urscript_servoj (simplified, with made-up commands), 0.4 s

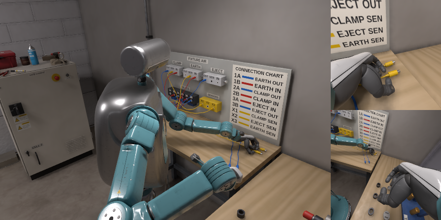R joints -27 59 51 127 103 -80 0, 312 -351 230, -18 39 -91, 91 42 0, 9, tips 18 30 106, 18 65 108, 6 43 74. L joints 37 10 -31 67 -2 -44 85, 658 132 -1, 37 -49 -79, -80 -60 0, 12, tips 18 -28 107, 17 -66 108, 6 -43 74. Torso joints 316. Base. Camera 119 -934 790, 3 91 -41, 100 -7 -6
right: servoj([-0.4694, 1.0229, 0.8837, 2.2151, 1.8064, -1.4038, -0.0046])
right: rq_move(231)
right: set_thumb([0.018, 0.030, 0.106])
right: set_index([0.018, 0.065, 0.108])
right: set_middle([0.006, 0.043, 0.074])
left: servoj([0.6507, 0.1694, -0.5457, 1.1748, -0.0348, -0.7654, 1.4802])
left: rq_move(223)
left: set_thumb([0.018, -0.028, 0.107])
left: set_index([0.017, -0.066, 0.108])
left: set_middle([0.006, -0.043, 0.074])
set_torso([0.316])
set_base([0.000, 0.000, 0.0000])

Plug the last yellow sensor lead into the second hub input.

right: servoj([-0.4688, 1.0244, 0.8821, 2.2139, 1.8065, -1.4028, -0.0046])
right: rq_move(229)
right: set_index([0.017, 0.065, 0.108])
right: set_middle([0.006, 0.044, 0.074])
left: servoj([0.6950, 0.1154, -0.5483, 1.0732, -0.0674, -0.7305, 1.4939])
left: rq_move(222)
left: set_thumb([0.018, -0.027, 0.107])
left: set_middle([0.007, -0.043, 0.074])
set_base([0.000, 0.000, -0.0001])
